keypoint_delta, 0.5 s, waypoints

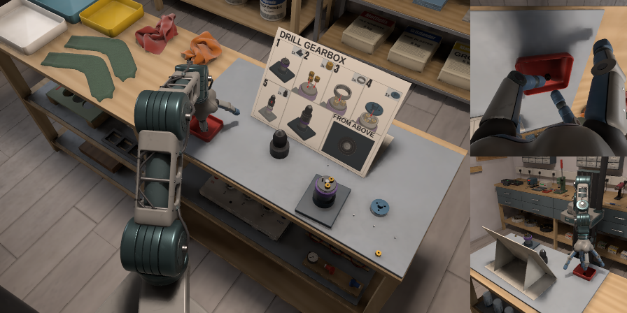R -160 996 907, -3 94 33, -11 -33 94, 22, tips 0 -22 157, 107 0 151, 0 19 156, -106 0 151. Camera 1063, -5 80 60, 100 6 0

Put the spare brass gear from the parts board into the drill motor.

R580436389522502489526502499t500500500i516500488m500501501r482500487
